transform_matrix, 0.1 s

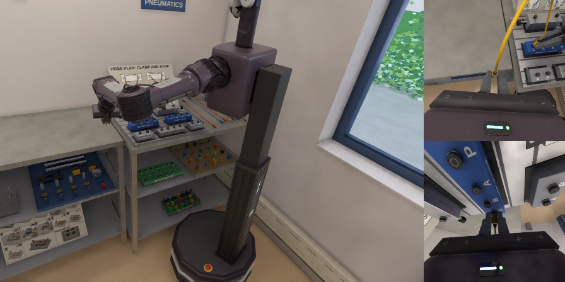R 556 133 915, 33 47 -82, -82 57 0, 13. L 518 340 991, 49 -30 -82, -53 -85 0, 13. Base. Camera -458 1032 1612, 43 -75 -51, -82 -56 14
right matrix: -0.467 -0.822 0.327 0.556 -0.673 0.570 0.471 0.133 -0.573 -0.001 -0.819 0.915; gripper: 0.013
left matrix: 0.695 -0.526 0.489 0.518 -0.434 -0.850 -0.298 0.340 0.573 -0.005 -0.819 0.991; gripper: 0.013
base: 0.000 0.000 0.000

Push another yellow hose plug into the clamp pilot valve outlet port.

right matrix: -0.467 -0.822 0.325 0.556 -0.674 0.569 0.470 0.132 -0.572 0.001 -0.820 0.915; gripper: 0.027
left matrix: 0.695 -0.526 0.490 0.518 -0.433 -0.850 -0.299 0.340 0.573 -0.005 -0.819 0.991; gripper: 0.000
